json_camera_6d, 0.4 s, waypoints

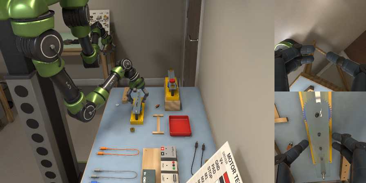R 2 52 1412, 3 85 52, -100 -2 8, 49, tips 0 -34 146, 12 33 146, -12 33 147. L -229 -297 1906, 5 86 51, 88 -28 38, 22, tips 0 20 130, 12 -19 130, -12 -19 131. Base. Camera 851, -5 -86 -51
{"right": {"position": [0.002, 0.052, 1.412], "rotation": [-0.073, 0.520, -0.851, -0.997, -0.016, 0.076], "gripper": 0.049, "thumb": [0.000, -0.034, 0.146], "index": [0.012, 0.033, 0.146], "middle": [-0.012, 0.033, 0.147]}, "left": {"position": [-0.229, -0.297, 1.906], "rotation": [-0.463, -0.431, 0.774, 0.885, -0.277, 0.375], "gripper": 0.022, "thumb": [0.000, 0.020, 0.130], "index": [0.012, -0.019, 0.130], "middle": [-0.012, -0.019, 0.131]}, "base": [0.000, 0.000, 0.000]}

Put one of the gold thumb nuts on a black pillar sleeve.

{"right": {"position": [-0.002, 0.041, 1.378], "rotation": [-0.080, 0.515, -0.853, -0.996, -0.019, 0.082], "gripper": 0.050, "thumb": [0.000, -0.034, 0.146], "index": [0.012, 0.032, 0.146], "middle": [-0.012, 0.033, 0.147]}, "left": {"position": [-0.230, -0.297, 1.906], "rotation": [-0.463, -0.431, 0.774, 0.885, -0.277, 0.375], "gripper": 0.022, "thumb": [0.000, 0.020, 0.130], "index": [0.012, -0.019, 0.130], "middle": [-0.012, -0.019, 0.131]}, "base": [0.000, 0.000, 0.000]}
